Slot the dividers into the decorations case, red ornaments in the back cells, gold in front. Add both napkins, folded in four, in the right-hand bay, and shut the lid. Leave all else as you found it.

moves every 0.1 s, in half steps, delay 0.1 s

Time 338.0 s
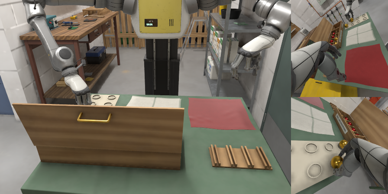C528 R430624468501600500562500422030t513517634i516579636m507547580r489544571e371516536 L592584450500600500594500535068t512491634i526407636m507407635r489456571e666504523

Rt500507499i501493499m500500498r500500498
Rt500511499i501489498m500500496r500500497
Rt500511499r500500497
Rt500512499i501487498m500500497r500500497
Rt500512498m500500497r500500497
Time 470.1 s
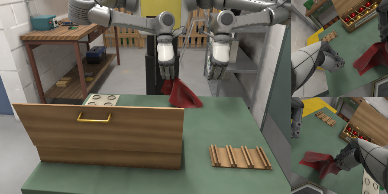C528 R525597482510598518488519403000t517541634i525552635m506552635r489551632e435526496 L569597476494597521511479597000t518453633i526448635m507453632r489449632e659537522

Rt506542477
Rt506542477 Lt500501501i498500500m499493503
Rt506542477 Lt505461477i493524487m499506496
Rt506542477 Lt505461477
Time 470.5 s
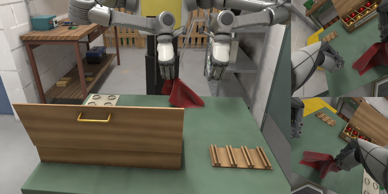C528 R525597482510598518488519403000t517541634i525552635m506552635r489551632e435526496 L569597476494597521511479597000t518452633i525444636m505451632r489445632e659537522

Rt506542477 Lt504466480i494524488m500506497
Rt506542477 Lt504468480i493526487
Rt506542477 Lt504469481
Rt506542477 Lt503473484i493524488m501500500
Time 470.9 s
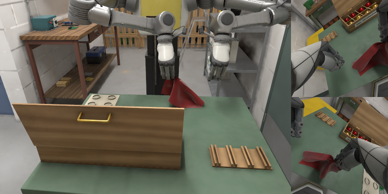C528 R525597482510598518488519403000t517541634i525552635m506552635r489551632e435526496 L569597476494597521511479597000t519447631i526442637m505456630r489445632e659537522

Rt506542477 Lt503475485i494523488m500499500
Rt506542477 Lt502477487i494522489
Rt506542477 Lt502479489i494520491m500499501
Rt506542477 Lt504469480i493527486m500502499
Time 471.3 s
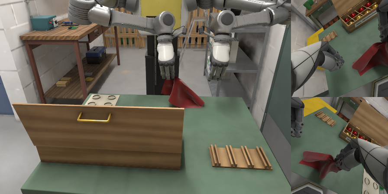C528 R525597482510598518488519403000t517541634i525552635m506552635r489551632e435526496 L569597476494597521511479597000t519447631i526441637m505455630r489445632e659537522

Rt506542477 L496500503t503473483i494525488m500499500r500498500
Rt506542477 L496504505496498503500t498496497i497504497m501483505r500485502
Rt506542477 L497510507495496506500t493533504i500479501m501461507r500472502
Rt506542477 L496514509493494510500t492546503i499464499m501451505r500463499
Rt506542477 L495516511494492513500t493543503i501471500m500465501r500473498
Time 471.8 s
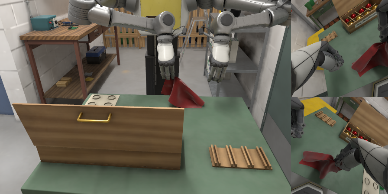C528 R525597482510598518488519403000t517541634i525552635m506552635r489551632e435526496 L569599476492598520510481598000t519450631i525438636m506440635r489431633e660539523

Rt506542477 L494518513494492513500t496525499i499479498m500482498e508536526
Rt506542477 L494518513492492512500r500494499e506546529
Rt506542477 L492518512492492512500r500498500e505550531
Rt506542477 L492518512494492513500e505544531
